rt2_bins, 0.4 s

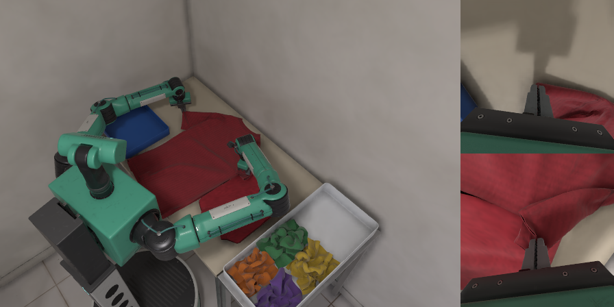R 643 -191 85, 6 -7 -100, 98 20 5, 2. L 776 349 54, 20 7 -98, 68 -72 9, 2. Base. Camera -216 -762 1543, 48 38 -79, 62 -79 0

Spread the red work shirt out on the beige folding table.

0 145 96 123 122 122 164 251 149 144 124 133 113 93 250 128 128 128
